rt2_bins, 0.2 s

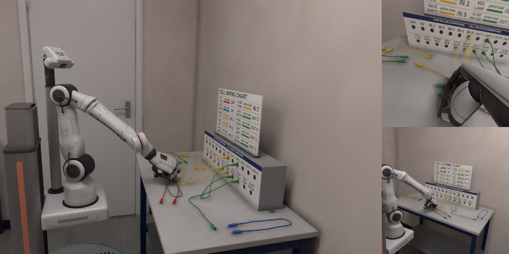R 488 -54 8, 12 40 -91, 96 -29 -1, 9, tips 24 45 155, 25 89 157, 9 62 105, -14 57 94, -30 55 84. Base. Camera 78 -1394 573, 37 91 -20, 93 -37 4

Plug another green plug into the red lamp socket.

0 128 130 120 128 128 128 238 128 128 128 128 128 128 128 128 128 128 128 128 128 128 128 128 128 128
